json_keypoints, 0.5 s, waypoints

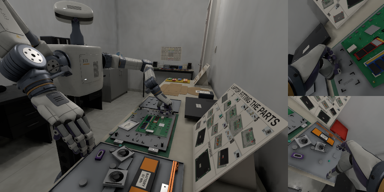R 413 -428 150, 0 0 -100, 100 0 0, 96, tips 15 -12 123, 21 106 124, 4 106 125, -13 107 122, -28 104 102. L 546 167 -4, 2 0 -100, -100 7 -2, 6, tips 18 -31 107, 18 -61 108, 6 -43 69, -10 -40 61, -21 -39 55. Base. Camera 693 -665 380, -32 90 -30, 94 34 3
{"right": {"points": [413.3, -427.9, 270.4, 355.2, -427.9, 150.5, 471.2, -427.9, 150.3], "thumb": [14.9, -11.9, 123.1], "index": [21.1, 105.6, 124.2], "middle": [3.9, 106.2, 125.3], "ring": [-12.6, 106.7, 121.6], "little": [-28.1, 104.4, 102.2]}, "left": {"points": [543.1, 167.2, 116.3, 532.9, 167.6, -4.0, 559.1, 165.8, -3.4], "thumb": [17.9, -31.0, 106.7], "index": [18.3, -61.0, 108.3], "middle": [6.5, -43.4, 68.9], "ring": [-9.9, -40.1, 60.8], "little": [-21.2, -39.3, 55.2]}, "base": [0.0, 0.0, 0.000]}

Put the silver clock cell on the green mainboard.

{"right": {"points": [413.7, -427.7, 270.3, 355.5, -427.7, 150.4, 471.5, -427.7, 150.2]}, "left": {"points": [542.6, 166.3, 124.5, 535.8, 167.5, 4.3, 555.7, 166.1, 4.8], "thumb": [17.9, -34.0, 105.0], "index": [19.3, -56.0, 105.3], "middle": [6.5, -44.4, 64.4], "ring": [-9.9, -41.1, 57.8], "little": [-20.8, -41.2, 52.3]}, "base": [0.0, 0.4, 0.000]}
